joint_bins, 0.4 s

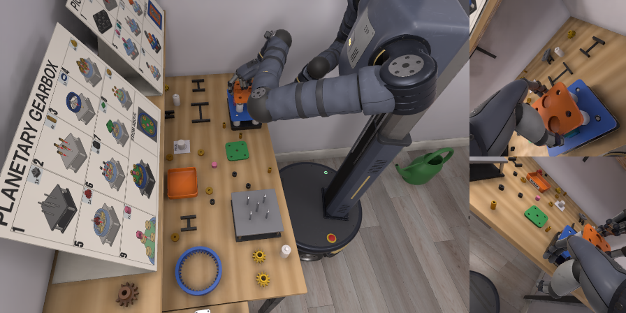R joints -9 26 -56 135 -17 -80 39, 271 -40 872, 0 0 -100, 94 35 0, 40, tips 15 19 124, 24 74 125, 6 74 125, -10 40 66, -22 40 59. L joints 62 -6 -95 94 29 -111 105, 417 -97 931, -2 15 -99, -97 -22 -2, 86, tips 14 3 124, 24 -99 125, 7 -99 125, -10 -43 56, -22 -41 51. Torso joints 788. Base. Camera 399 740 1710, 3 -56 -83, -99 -10 3

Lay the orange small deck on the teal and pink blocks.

128 128 128 128 128 128 128 106 128 128 128 128 128 128 128 128 128 128 128 128 128 128 128 125 129 125 125 125 131 129 191 128 128 128 128 128 128 128 128 128 128 128 128 128 128 128 128 128 128 128
